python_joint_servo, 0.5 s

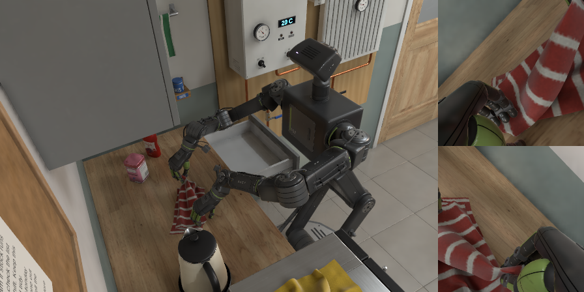R joints 53 33 -41 99 40 -85 30, 573 -169 1002, 2 1 -100, 98 18 2, 0, tips 15 40 125, 21 53 126, 3 48 126, -13 47 122, -27 49 109. L joints 94 16 -114 91 50 -55 84, 558 6 926, 4 0 -100, -98 19 -4, 33, tips 15 -23 124, 21 -70 125, 4 -70 125, -13 -71 122, -28 -73 109. Torso joints 464. Base. Camera 798 878 2002, -28 -73 -62, -90 43 -9
right.servo_j([0.925, 0.571, -0.715, 1.726, 0.694, -1.482, 0.532])
right.gripper.move(0.000)
right.move_thumb(0.015, 0.040, 0.125)
right.move_index(0.021, 0.053, 0.126)
right.move_middle(0.003, 0.048, 0.126)
right.move_ring(-0.013, 0.047, 0.122)
right.move_little(-0.027, 0.049, 0.109)
left.servo_j([1.634, 0.287, -1.997, 1.585, 0.869, -0.962, 1.469])
left.gripper.move(0.033)
left.move_thumb(0.015, -0.023, 0.124)
left.move_index(0.021, -0.070, 0.125)
left.move_middle(0.004, -0.070, 0.125)
left.move_ring(-0.013, -0.071, 0.122)
left.move_little(-0.028, -0.073, 0.109)
torso.move(0.464)
base.move(0.000, 0.000, 0.000)

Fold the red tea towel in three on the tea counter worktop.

right.move_thumb(0.018, 0.067, 0.113)
right.move_index(0.020, 0.035, 0.119)
right.move_middle(0.004, 0.040, 0.121)
left.servo_j([1.630, 0.285, -1.998, 1.573, 0.875, -0.956, 1.460])
left.gripper.move(0.000)
left.move_thumb(0.017, -0.047, 0.118)
left.move_index(0.021, -0.056, 0.123)
left.move_middle(0.004, -0.063, 0.124)
left.move_ring(-0.013, -0.064, 0.122)
left.move_little(-0.028, -0.066, 0.109)
